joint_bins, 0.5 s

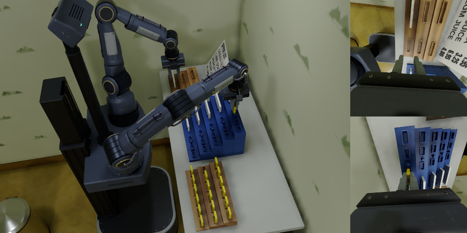R joints -15 53 18 56 -33 84 -55, 578 -29 213, 0 0 -100, -100 0 0, 7. L joints -36 5 -40 120 -20 57 -83, 344 269 183, 0 0 -100, 100 0 0, 28. Torso joints 505. Base. Camera 267 -1039 1370, 3 66 -75, 99 -13 -8

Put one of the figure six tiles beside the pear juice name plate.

130 129 127 133 128 122 129 65 128 128 128 128 128 128 128 65 128 128 128 128
